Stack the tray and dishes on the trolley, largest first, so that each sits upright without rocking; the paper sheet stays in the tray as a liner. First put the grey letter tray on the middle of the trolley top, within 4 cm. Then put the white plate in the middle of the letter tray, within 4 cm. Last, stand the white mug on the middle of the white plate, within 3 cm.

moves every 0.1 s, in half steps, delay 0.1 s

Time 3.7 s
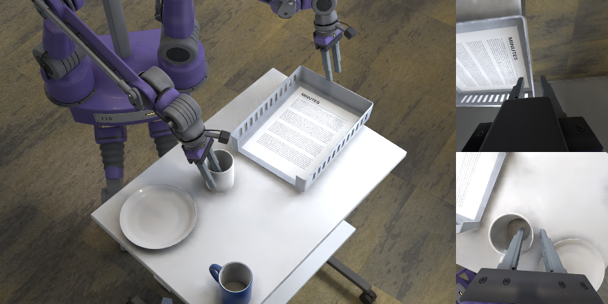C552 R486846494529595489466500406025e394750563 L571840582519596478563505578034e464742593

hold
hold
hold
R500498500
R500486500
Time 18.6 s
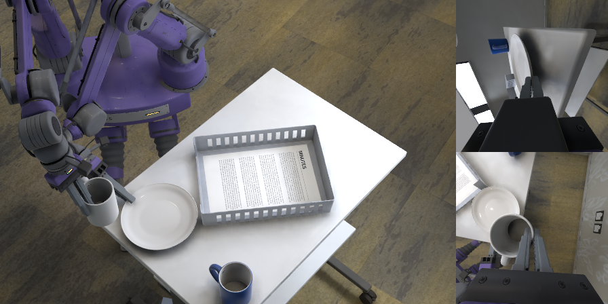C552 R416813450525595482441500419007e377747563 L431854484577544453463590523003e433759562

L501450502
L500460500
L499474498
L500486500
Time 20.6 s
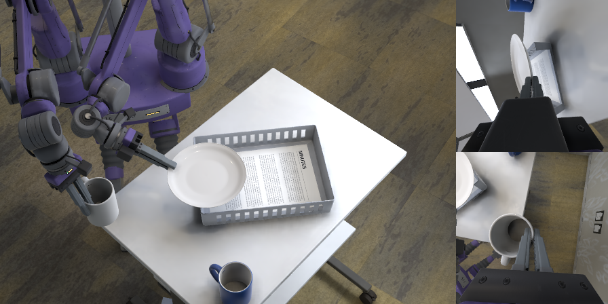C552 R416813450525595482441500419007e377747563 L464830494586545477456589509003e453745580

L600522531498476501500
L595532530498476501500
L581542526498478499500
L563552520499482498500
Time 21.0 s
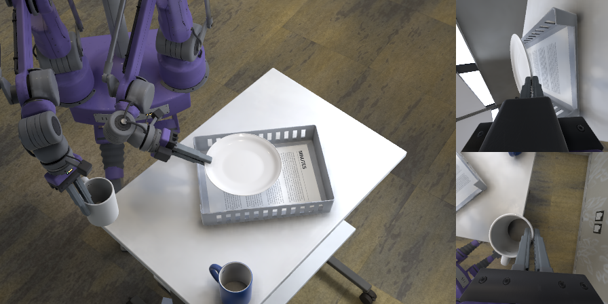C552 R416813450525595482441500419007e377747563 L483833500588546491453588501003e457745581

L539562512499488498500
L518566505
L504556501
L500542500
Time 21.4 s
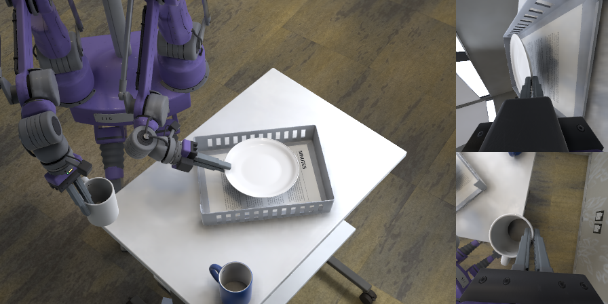C552 R416813450525595482441500419007e377747563 L495845504588547501453588494003e456749571

L498528501
L500520500502500499514
L500510500
hold
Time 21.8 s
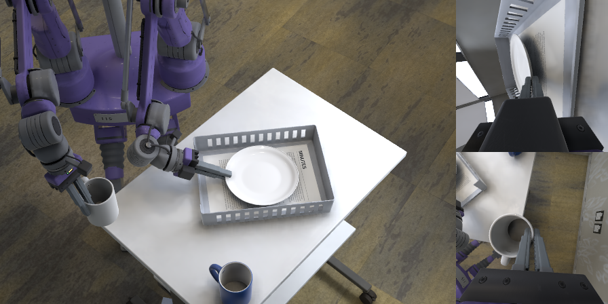C552 R416813450525595482441500419007e377747563 L495854504588547501453588494003e455752565

hold
hold
hold
L484496500
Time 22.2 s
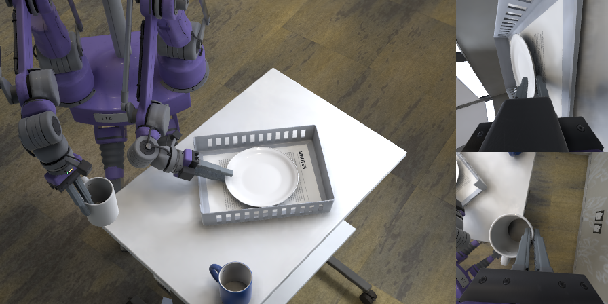C552 R416813450525595482441500419007e377747563 L495855504588547501453588495017e455752565

R502498501 L467488501
R517500508500498500500 L459472501
R536504517500496500500 L463458500
R562508529499492498500 L477448508499500502500
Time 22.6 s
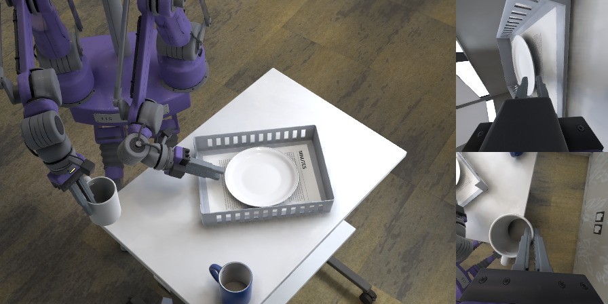C552 R418813451525595482442500419007e377747563 L488851504588547501453588495017e454751566

R582510536501490498500 L498444515498498507500
R594512541501490498500 L534454528493498512500
R599512544499490498500 L566472538490496515500
R601512545499488498500 L585482546490496517500
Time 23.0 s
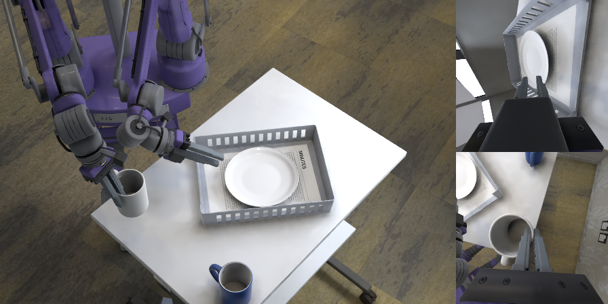C552 R433815457527595483447501415007e379746565 L489841507586551501449586492017e457745580

R601512545501488498500 L591486546489496520500
R601514543501488498500 L592488548487494520500
R601514543499490498500 L594486547489494520500
R601512545499490498500 L594486547489496520500
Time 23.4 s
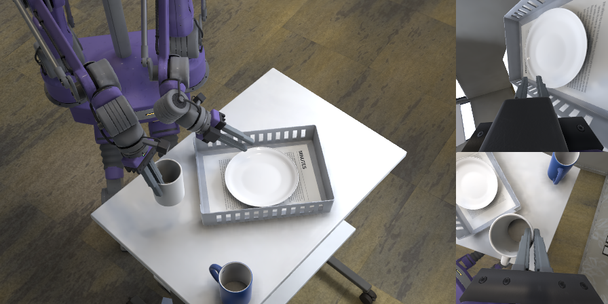C552 R458819468529594485455500411007e383747565 L511838518576565499436575482017e461741600

R599512546501488498500 L594486547486496518500
R599512546501488496500 L594486547486494518500
R599514544499488496500 L594486547489494520500
R601514543499488498500 L594486547489496520500
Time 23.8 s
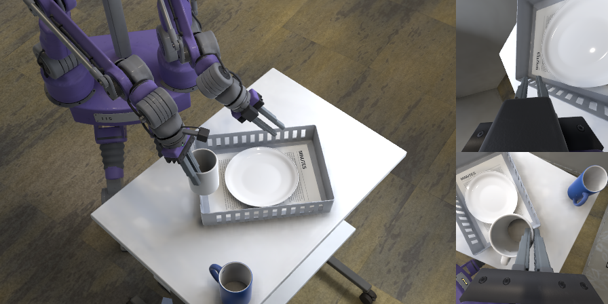C552 R477822477532594487462501408007e389749562 L529835527567574496428564474017e453741613

R601512543501488498500 L595486547489496520500
R601512543501490498500 L595484547489494520500
R599514544499490498500 L593484545488494518500
R592518542499490498500 L593486545488494518500
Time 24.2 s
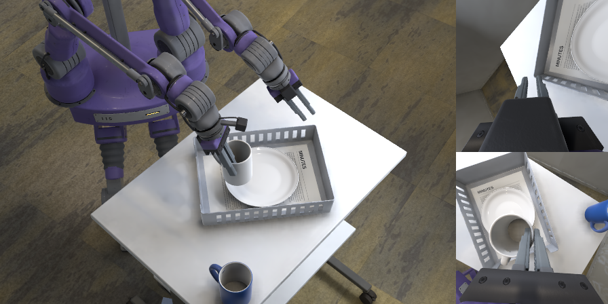C552 R501826487534594490470500405007e399753559 L552831538553584491419548465017e446741609

R578524535501492498500 L594486547489494520500
R554540523 L589486544489496520500
R531556514 L579486539490496517500
R512554507 L560488531493496512500
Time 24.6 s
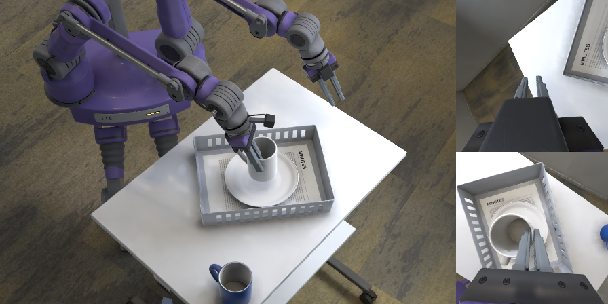C552 R516833494535593491475500403007e408759558 L571828548541590485415532459017e453741597

R502542501 L541492520496496507500
R498530501 L519496509
R498520501 L505500503
R498508501 L499500502500500500500
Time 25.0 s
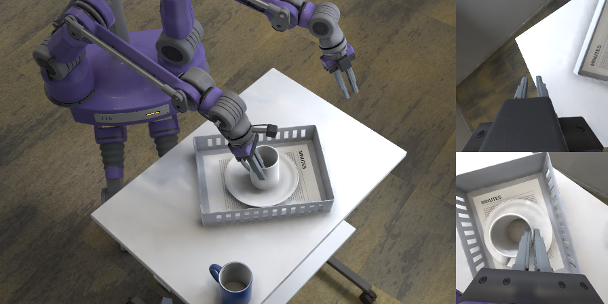C552 R517842494535593491475501403007e411761556 L579827552537591483414526456017e461742593

R498502501
L500500500
hold
R499502498498500501527
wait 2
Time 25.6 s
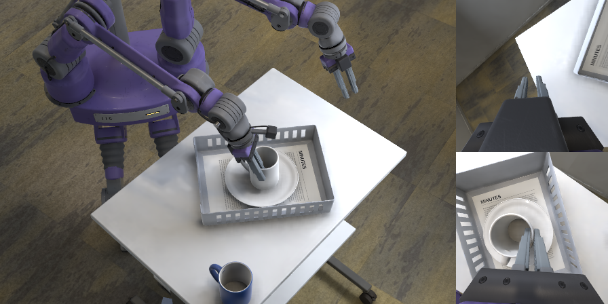C552 R517843494535593492474501403007e411761556 L579827552537591483414526456017e461742593

R500502500
hold
hold
R500498500
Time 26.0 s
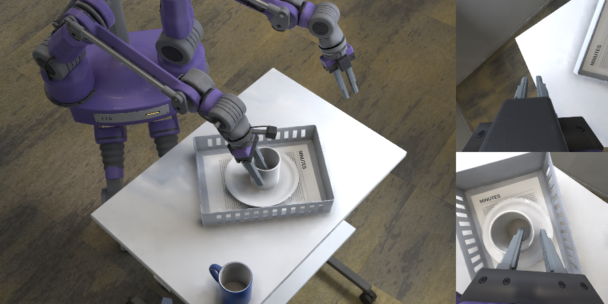C552 R517843494535593491474500403034e411761556 L579827552537591483414526456017e461742593

R494484502
R486464504
R475438507
R465420509
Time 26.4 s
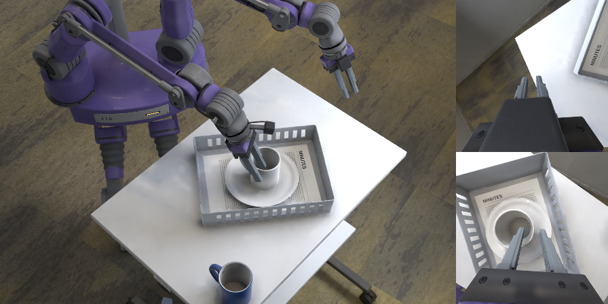C552 R515838495535593491475500403034e409759557 L579827552537591483414526456017e461742593

R446424515
R427436520
R413448523
R405458525
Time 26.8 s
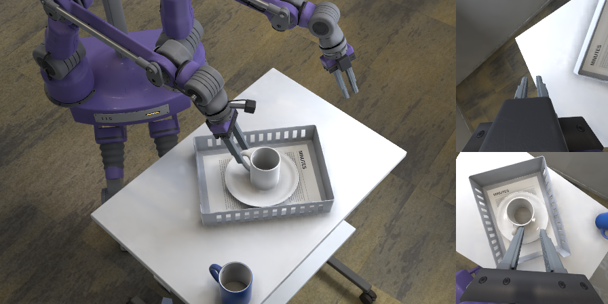C552 R502822498535593491474500403034e398751563 L579827552537591483414526456017e461742593

R408464527
R416466525
R437474519
R458484511
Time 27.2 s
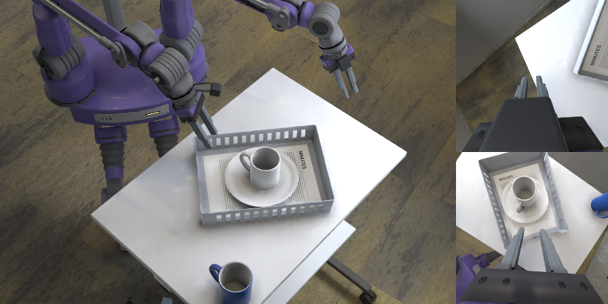C552 R483814504536593491474500403034e382744573 L579827552537591483414526456017e461742593

R479494506
R494498502
hold
hold
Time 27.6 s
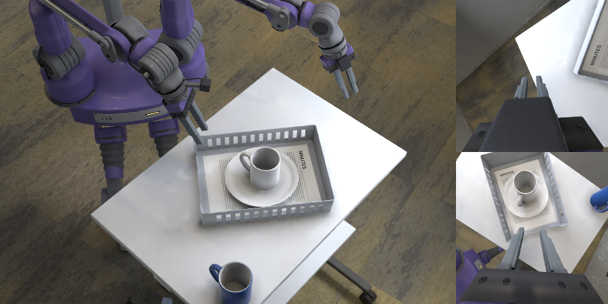C552 R479813505535593491474500403034e377742577 L579827552537591483414526456017e461742593

hold
hold
hold
hold
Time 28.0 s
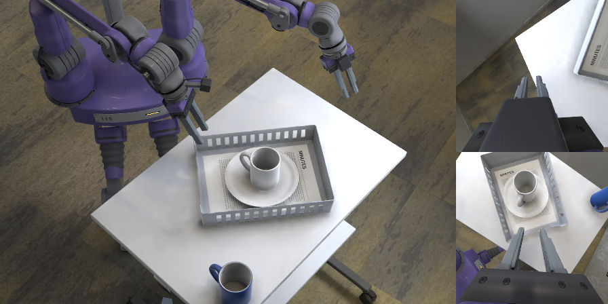C552 R479813505535593491475500403034e377743577 L579827552537591483414526456017e461742593

hold
hold
hold
hold
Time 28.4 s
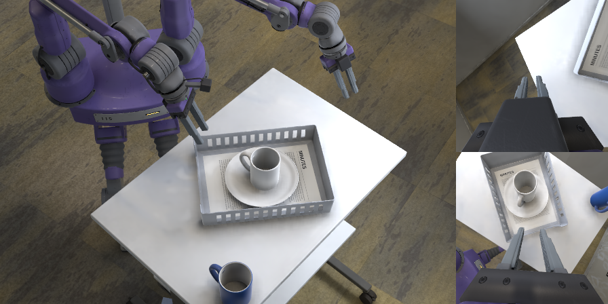C552 R479813505535593491475500403034e377743577 L579827552537591483414526456017e461742593

done
